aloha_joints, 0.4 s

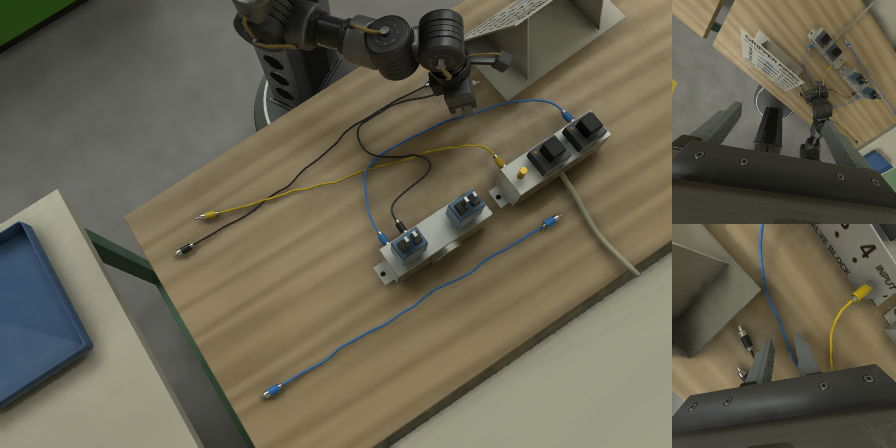R joints -5 -2 -6 110 -22 -87 -8, 426 -168 51, 30 10 -95, 56 -82 10, 28. L joints 147 -3 -122 93 -49 55 -169, 457 0 571, 0 0 -100, 0 -100 0, 110. Torso joints 941. Base. Camera 535 -691 1111, -19 18 -96, 87 48 -8
[2.573, -0.061, -2.131, 1.623, -0.856, 0.967, -2.956, 1.00, -0.094, -0.040, -0.098, 1.928, -0.382, -1.518, -0.144, 0.25, 0.941, 0.000, 0.000, 0.000]

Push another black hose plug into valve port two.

[2.572, -0.063, -2.131, 1.621, -0.856, 0.968, -2.957, 1.00, -0.112, -0.150, -0.056, 1.898, -0.461, -1.598, -0.300, 0.25, 0.941, 0.000, 0.000, 0.000]
